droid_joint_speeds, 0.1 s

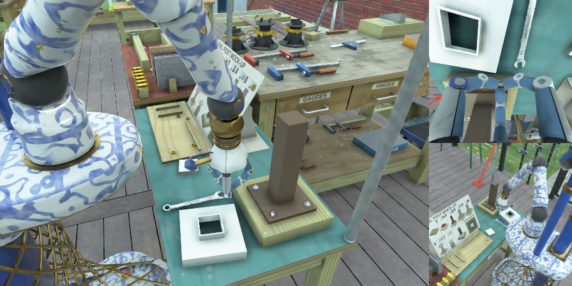R joints 53 44 37 125 -56 25 -35, 418 -116 839, 6 5 -100, 45 89 7, 10, tips 0 -12 133, 12 7 133, -11 6 133. Torso joints 580. Base. Camera 224 -611 1349, 25 78 -57, 95 -31 -2

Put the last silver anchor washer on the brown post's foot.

[0.62, 0.31, 0.28, -0.54, 0.33, 0.42, -0.92, 1.00, 0.000, 0.000, 0.000, 0.000, 0.000, 0.000, 0.000, 0.000, 0.000, 0.000, 0.000, 0.000, 0.00]
